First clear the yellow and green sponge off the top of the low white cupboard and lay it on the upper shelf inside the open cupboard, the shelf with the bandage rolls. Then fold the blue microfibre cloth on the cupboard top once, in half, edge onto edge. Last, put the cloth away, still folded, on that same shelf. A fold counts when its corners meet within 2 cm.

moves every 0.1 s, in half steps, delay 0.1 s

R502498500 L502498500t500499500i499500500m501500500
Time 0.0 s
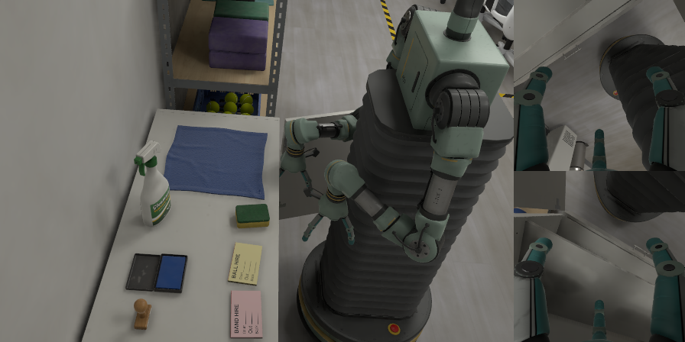C544 R550794541500600500495500400142t500418647i571541647m429541647e613744570 L575785484500600500505500600142t500582647i571459647m429459647e628743441

L496490500500492504500t500491500i492505500m508505500
L488478498500478508500t500488500i490506500m510506500
L478460495500458516500t500489500i490506500m510506500
L468444493499442522500t500492500i491505500m509505500
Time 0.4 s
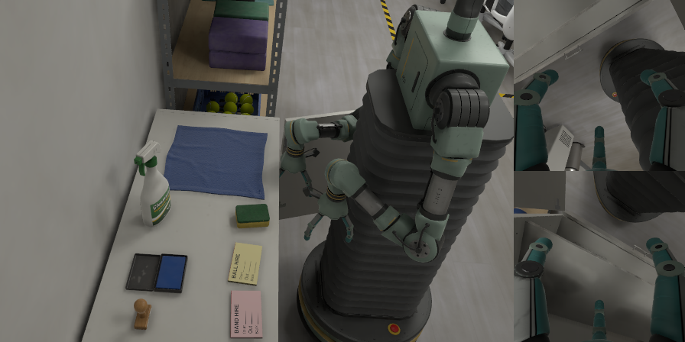C544 R550794541500600500495500400142t500418647i571541647m429541647e613744570 L574783483497600500498500600128t500572647i562464647m438464647e628743442

L462434491499432526500t500494500i491505500m509505500
L458430489501428528500t500495500i497502500m504502500
L460432491503428530500t500495500i497502500m503502500
L460436493503432528500t500503500i496502500m504502500
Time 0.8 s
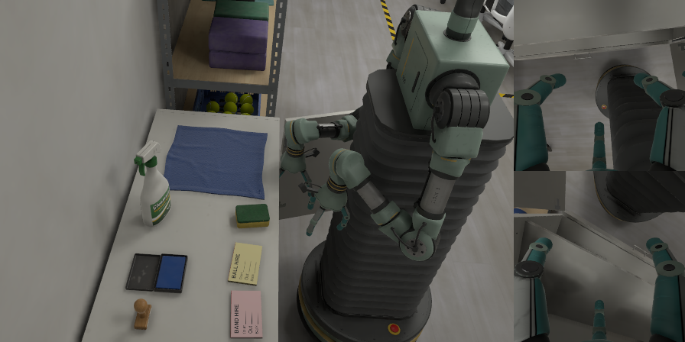C544 R550794541500600500495500400142t500418647i571541647m429541647e613744570 L566772481483598496458496591110t500563647i554469647m446469647e626743443

L464438495503436528500t500503500i499500500m501500500e412472449
L464444495503444524500t500497500i499501500m501501500e363438402
L468450493503450522500t500493500i493504500m507504500e333408385
L468452491505450522500t500498500i500500499m500500499e329390407
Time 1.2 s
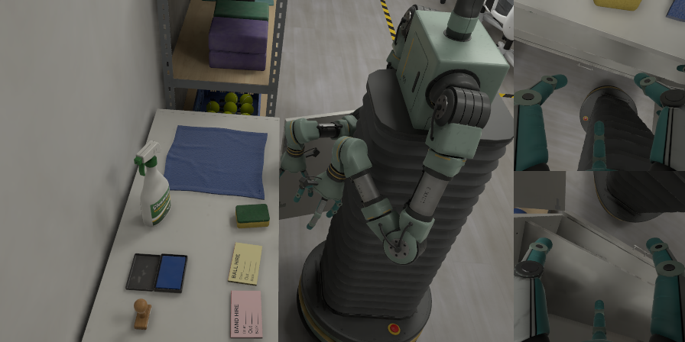C544 R550794541500600500495500400142t500418647i571541647m429541647e613744570 L559762480469594489429485569106t500563647i552470647m448470647e613740436

R502498502 L462446489507444526500t500496500i496503500m505503500e328376437
L448438488511436530500t500499500i503498500m497498500e341374463
L430434486515434532500e378394484
L412438487521438533500e430434498
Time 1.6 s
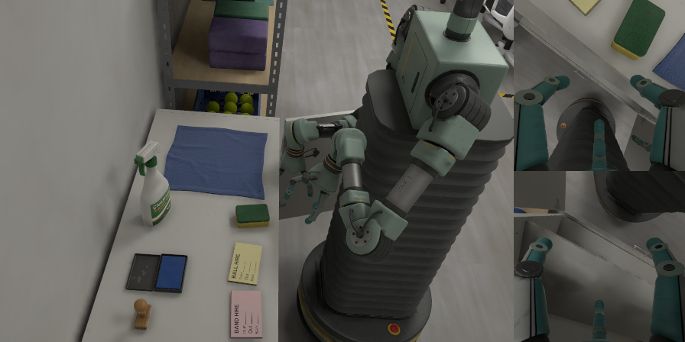C544 R550794541500600500495500400142t500418647i571541647m429541647e613744570 L551753478458589480414469540100t500559647i550471647m451471647e583719422

L394452489527448531500e494496504
L378466490531462527500e540546513
L368480488535474521500e561574528
L370488486536484515500
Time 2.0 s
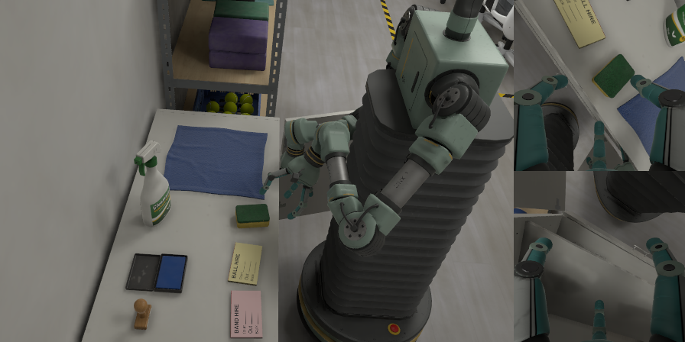C544 R550794541500600500495500400142t500418647i571541647m429541647e613744570 L531745476449584480414450507103t500559647i551470647m449470647e577714422

L388494487532488511500
L416496491526492509500
L454496497
L482498501
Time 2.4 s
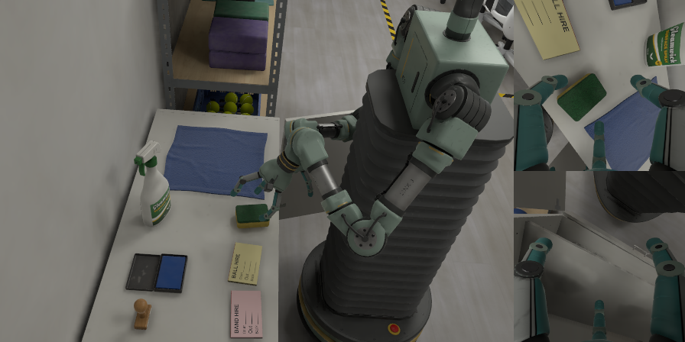C544 R550794541500600500495500400142t500418647i571541647m429541647e613744570 L512744474446584492417445490103t500559647i551470647m449470647e584724429

hold
hold
L502496502
hold
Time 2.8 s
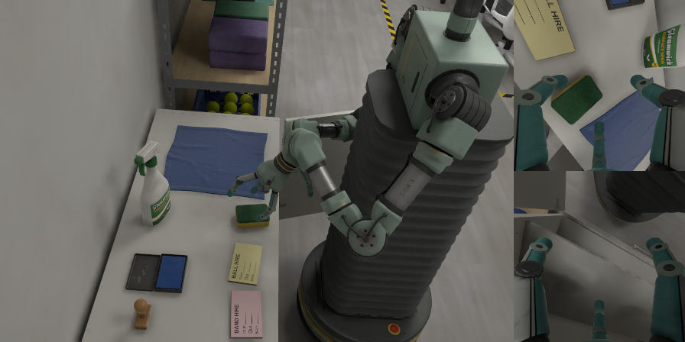C544 R550794541500600500495500400142t500418647i571541647m429541647e613744570 L511744474445583493418444490103t500559647i551470647m449470647e585725430

hold
L504494502
L504492504
hold
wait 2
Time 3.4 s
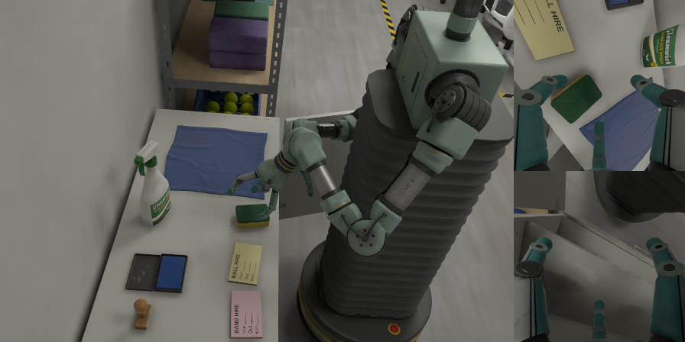C544 R550794541500600500495500400142t500418647i571541647m429541647e613744570 L511743474445583493418444490103t500559647i551470647m449470647e584725430

L500508506
L498518510
L498536512
L500546510
L502554506e533528519
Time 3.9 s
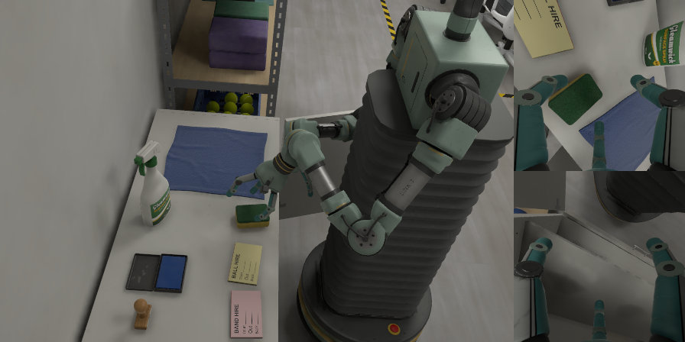C544 R550794541500600500495500400142t500418647i571541647m429541647e613744570 L510746475445583493418444490103t500559647i551470647m449470647e585727432

L502554504e533526517
L502546500e528522513
L504536502e524518513
L502520502e514512508
